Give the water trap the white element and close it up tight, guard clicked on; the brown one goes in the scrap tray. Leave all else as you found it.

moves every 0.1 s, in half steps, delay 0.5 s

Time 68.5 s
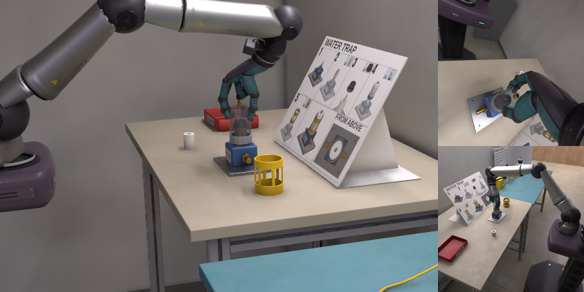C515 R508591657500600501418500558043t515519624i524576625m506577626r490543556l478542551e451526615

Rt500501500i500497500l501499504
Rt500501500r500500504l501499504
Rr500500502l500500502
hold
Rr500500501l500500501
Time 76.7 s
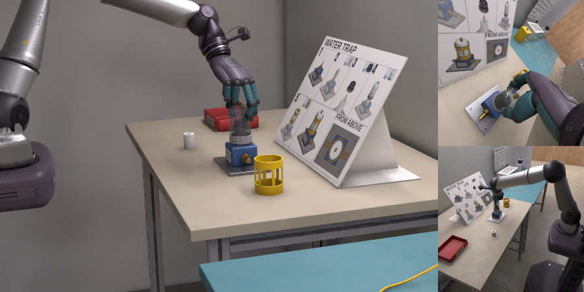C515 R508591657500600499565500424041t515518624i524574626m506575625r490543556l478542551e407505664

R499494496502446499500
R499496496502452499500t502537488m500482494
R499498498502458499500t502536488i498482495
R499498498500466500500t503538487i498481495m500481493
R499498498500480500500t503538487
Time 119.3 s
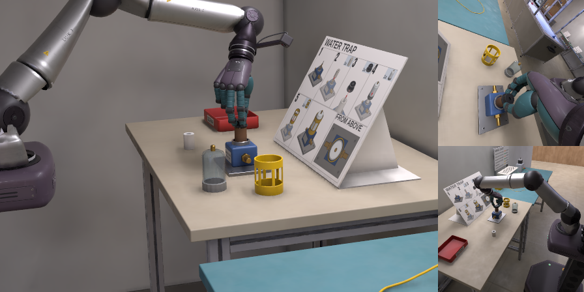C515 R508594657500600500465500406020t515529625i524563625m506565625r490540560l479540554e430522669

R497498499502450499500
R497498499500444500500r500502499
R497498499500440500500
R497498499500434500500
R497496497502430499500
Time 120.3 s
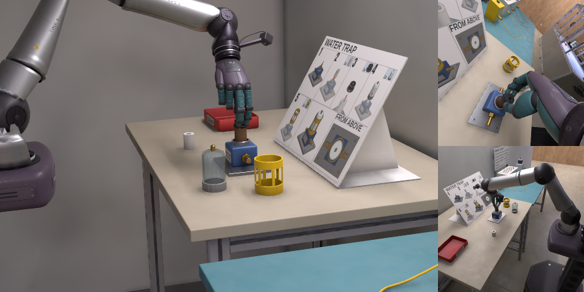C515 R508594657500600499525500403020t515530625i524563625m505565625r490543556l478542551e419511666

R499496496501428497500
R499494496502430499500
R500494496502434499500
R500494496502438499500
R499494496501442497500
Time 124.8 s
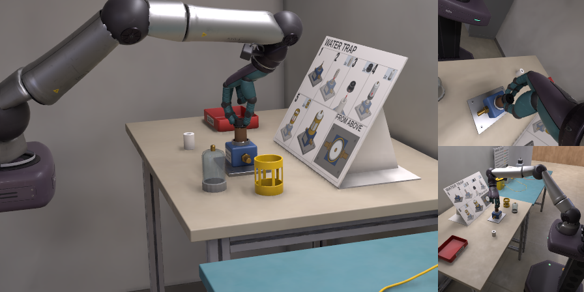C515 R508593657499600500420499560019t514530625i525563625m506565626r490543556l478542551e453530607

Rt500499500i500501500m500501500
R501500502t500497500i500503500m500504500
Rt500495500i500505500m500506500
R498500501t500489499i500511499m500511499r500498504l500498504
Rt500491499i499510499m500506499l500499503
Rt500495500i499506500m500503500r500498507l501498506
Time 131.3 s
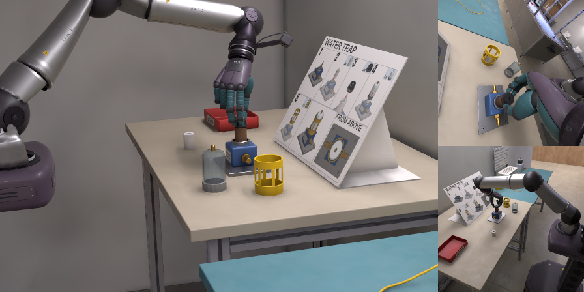C515 R508593657500600500466499406023t515527624i524565625m506565626r490540566l478539559e430522670

Rt503526491i498489496m499485494r500500497
Rt503527490i498488496m499484493r500500497l501500498
Rm500483493l500500498
Rr500500497l500500498
Rt503527490r500500497l500500498
Rt503528489i498487495m499482492l500501498
R499498498502490499500r500501498l500501498
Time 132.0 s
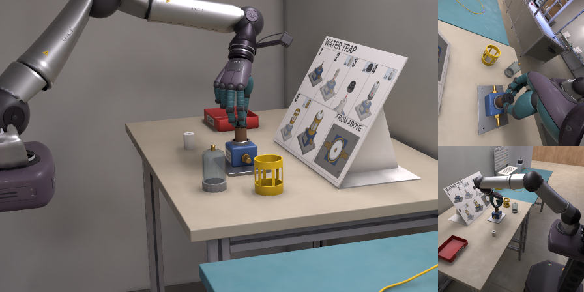C515 R508594657500600499466499406020t515529624i524563625m506565626r490540563l479539556e430523670

R499498498502476499500
R499498498502464499500
R499498498500456500500r500501499l500501499
R497498499500450500500
R497496497501444497500
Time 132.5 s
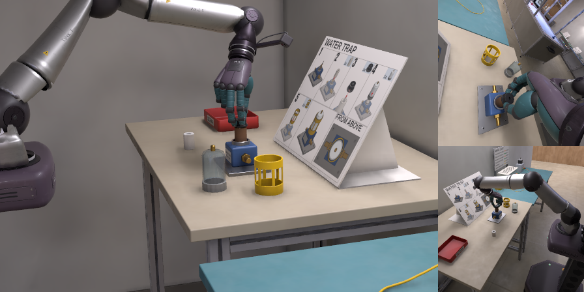C515 R508594657500600499466499406020t515529624i524563625m505565626r490540559l479540553e430523670

R497496497502440499500r499501499
R499496498502436499500
R499496498500432500500
R499496498499428498500
R499496498499428498500
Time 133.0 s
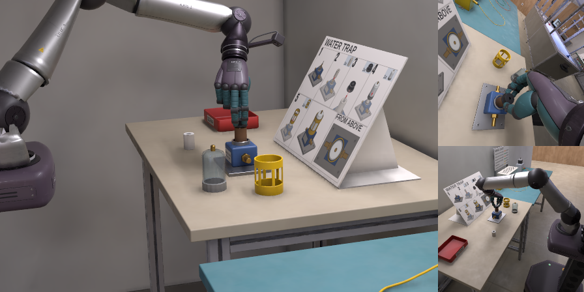C515 R508594657499600499496499400019t515529624i524563625m504565626r490541557l478541551e424518670

R499494498502426499500
R499494498502426499500
R499494498502428499500
R499494498502430499500
R499494498502432499500
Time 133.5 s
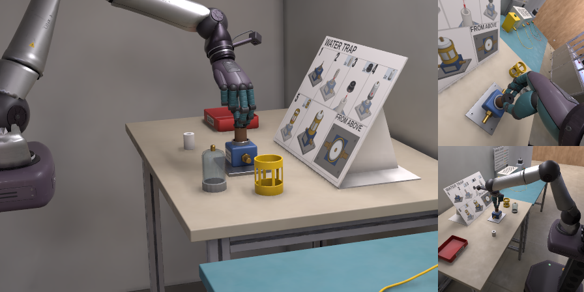C515 R508593657500600499547500412019t516529624i524563625m504564626r490542557l478542551e414508664

R499494498502434499500t501528489r500501499
R499494498501438497500
R499494496501444497500
R499492496500450500500
R499494496500456500500
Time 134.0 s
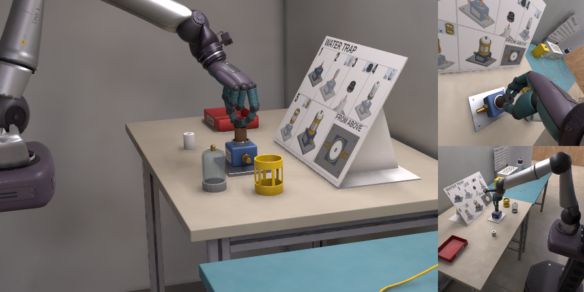C515 R508593657499600500587500450019t516529624i524563625m504564626r490542557l478542551e407500652

R499494498500462500500
R499494498502474499500
hold
hold
hold
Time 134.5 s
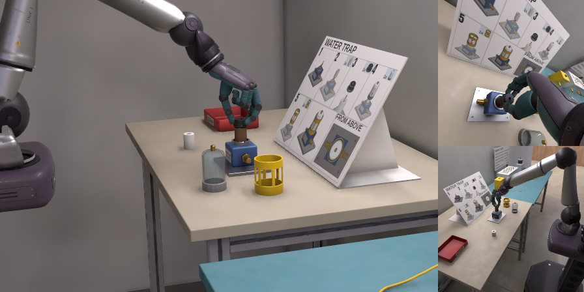C515 R508593657500600499600500493019t515529624i524562625m504564626r490543556l478542551e406496640

hold
R499494498501488502500
R499494498500474500500
R499494498500462500500
R499494498502456499500
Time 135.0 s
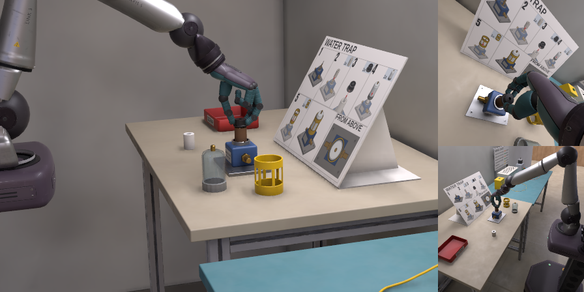C515 R508593657500600500600500508019t515529624i524562625m504564626r490543556l478542551e407495634

R500494496501452502500
R500494496501446502500
R499494498500440500500
R499494498502436499500
R499494498502432499500t500528488i497487495m501483491
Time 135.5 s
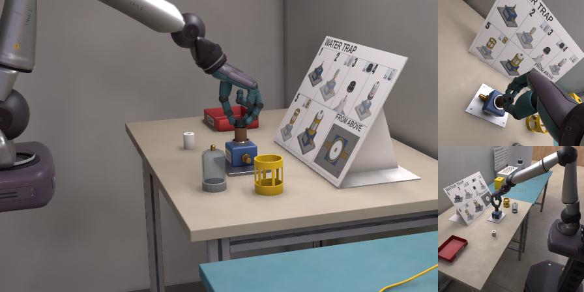C515 R508593657500600499597500524019t515529624i524562625m504564626r490543556l478542551e408495630

R499494498503430501500
R499494498503428501500
R499494498501426502500
R499494498501422502500
R499494498501422502500
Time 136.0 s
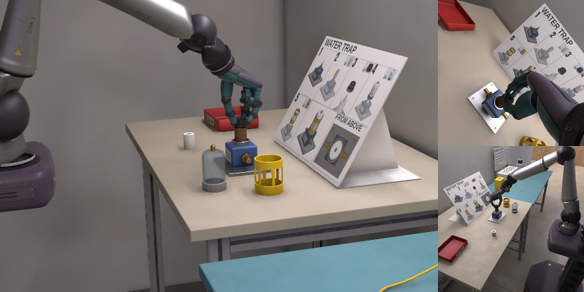C515 R508593657500600499577500563019t515529624i524563625m504564626r490543556l478542551e414498617

R499494498501422502500
R499494498501424502500
R498494501501424502500
R498494501500426500500
R498494501500430500500
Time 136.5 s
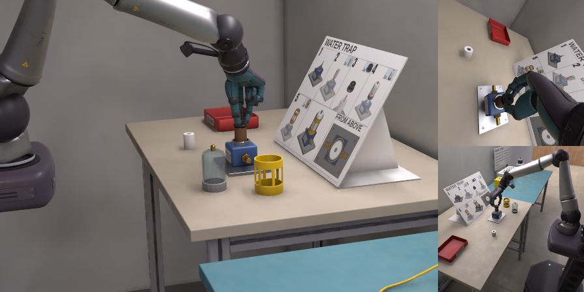C515 R508593657500600500531500595020t515529624i524563625m505564626r490543556l478542551e425505604

R498494501498432501500
R498494501499436503500
R498494501499440503500
R497494499498446501500
R497494499498450501500
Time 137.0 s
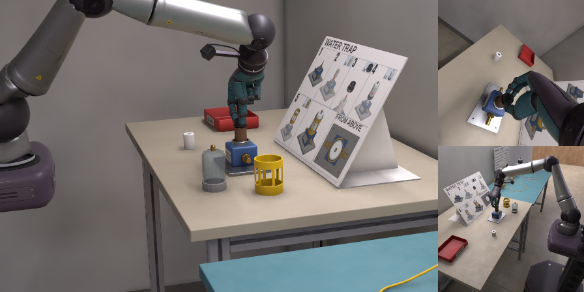C515 R508593657501600500473500596019t515529624i524563625m505565626r490543556l478542551e439516600

R497494499498454501500t501527490m500481491
R498494501498462501500
R498494501498474501500
hold
hold
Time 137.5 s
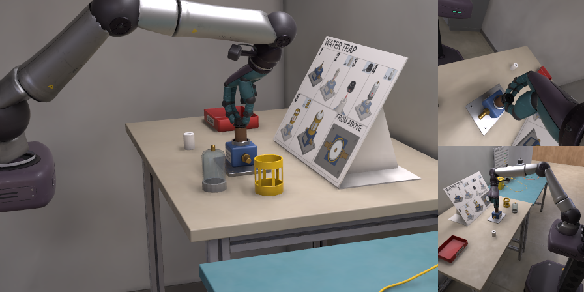C515 R508593657500600501433500574019t514530623i524563625m505565626r490543556l478542551e449526604

hold
R497498499t502521493i497489496m500485493
R497500499t500507498i499496499m500495498
Rt500499500i500501500m500501500
Rt500497500i500503500m500503500
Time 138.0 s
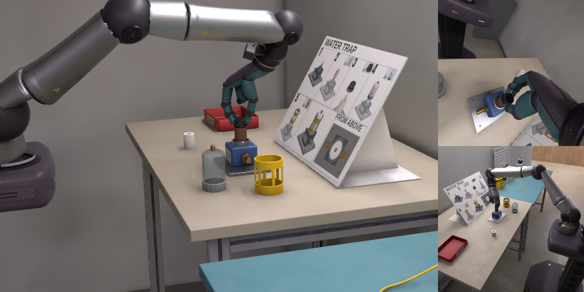C515 R508593657500600501418500558019t514530624i524563625m506565626r490543556l478542551e453530609

Rt500495500i500505500m500505500
Rt501489500i500510500m500510499r500500503l500499502
Rt501492500i500511500m500508499r500499504l501498505
Ri500505500m500504499r500498507l500499504
Rr500499504
Rt500500501m500499500r500501503l501499503
R497500499r500500502
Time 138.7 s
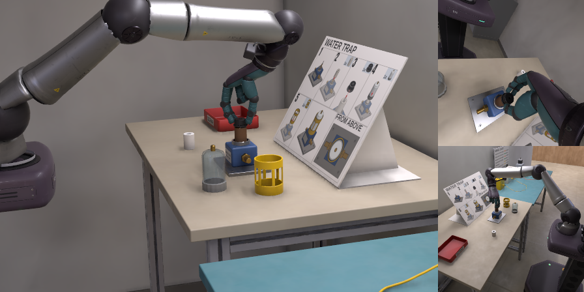C515 R508593657500600500418500558028t514526624i524568625m506569626r490543556l478542551e453530609

Rr500500502l501499503
hold
Rr500500502
Rr500499501l500500501
R498498501500504500500r500499501
